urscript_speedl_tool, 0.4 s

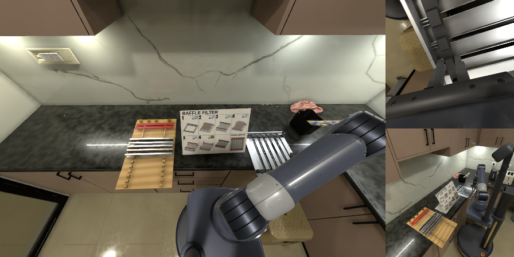R 604 753 286, 0 100 0, -3 0 100, 23. Base. Head 0 52. Camera 787, 0 78 62, 100 0 0

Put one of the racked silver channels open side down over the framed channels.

speedl(in_tool([0.003, -0.003, -0.094, 0.00, 0.00, 0.00]), a=5)
rq_move(202)
set_base([0.000, 0.000, 0.000])
set_head([0.00, 0.00])
